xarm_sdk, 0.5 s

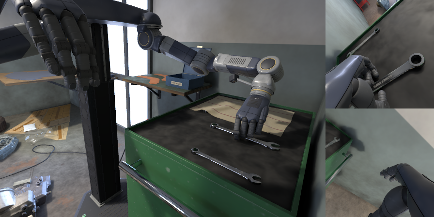R 475 -355 1183, 0 0 -100, 100 0 0, 96, tips 15 -12 123, 21 106 124, 4 106 125, -13 107 122, -28 104 102. L 634 72 956, 0 0 -100, 1 100 0, 18, tips 16 -24 106, 17 -70 107, 6 -43 75, -10 -40 66, -21 -39 59. Base. Camera 771 -475 1233, -61 71 -34, 75 66 3
right.set_servo_cartesian([474.7, -355.3, 1183.2, -179.9, -0.1, 90.0])
right.set_gripper_position(850)
right.move_thumb(15.0, -12.0, 123.1)
right.move_index(21.1, 105.6, 124.2)
right.move_middle(4.0, 106.3, 125.3)
right.move_ring(-12.5, 106.7, 121.6)
right.move_little(-28.1, 104.4, 102.2)
left.set_servo_cartesian([634.2, 71.6, 956.0, 180.0, 0.2, 179.2])
left.set_gripper_position(162)
left.move_thumb(16.5, -23.5, 106.2)
left.move_index(16.9, -70.1, 107.5)
left.move_middle(6.2, -43.5, 74.8)
left.move_ring(-9.7, -40.4, 66.1)
left.move_little(-21.0, -38.8, 59.2)
base.move(0.0, 0.0, 0.0)

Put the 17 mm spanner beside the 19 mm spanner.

right.set_servo_cartesian([475.0, -355.3, 1183.0, -179.9, -0.2, 90.0])
left.set_servo_cartesian([634.6, 71.8, 955.2, 179.9, 0.2, 179.2])
left.set_gripper_position(75)
left.move_thumb(17.3, -29.6, 106.3)
left.move_index(17.3, -61.9, 107.4)
left.move_middle(6.2, -43.5, 74.9)
left.move_ring(-9.7, -40.7, 66.1)
left.move_little(-20.9, -38.8, 59.0)
base.move(0.0, -0.1, 0.0)
